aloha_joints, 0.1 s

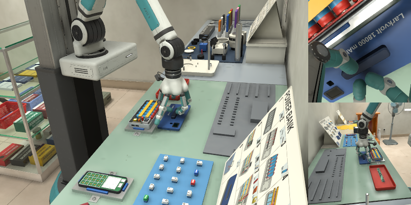R joints 10 27 120 0 32 -21, 501 -78 787, 0 0 -100, 98 19 0, 16, tips 0 -17 132, 111 -36 131, 9 12 132, -10 13 132, -112 -37 130. Torso joints 597. Base. Camera 972 -1015 1343, -46 77 -44, 87 48 -7
[0.179, 0.477, 2.101, 0.005, 0.558, -0.372, 0.10, 0.000, -0.017, 0.132, 0.111, -0.036, 0.131, 0.009, 0.012, 0.132, -0.010, 0.013, 0.132, -0.112, -0.037, 0.130, 0.597, 0.000, 0.000, 0.000]

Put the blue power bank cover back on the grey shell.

[0.179, 0.491, 2.101, 0.005, 0.545, -0.373, 0.17, 0.000, -0.022, 0.133, 0.113, -0.037, 0.129, 0.012, 0.017, 0.132, -0.012, 0.017, 0.132, -0.113, -0.037, 0.129, 0.597, 0.000, 0.000, 0.000]
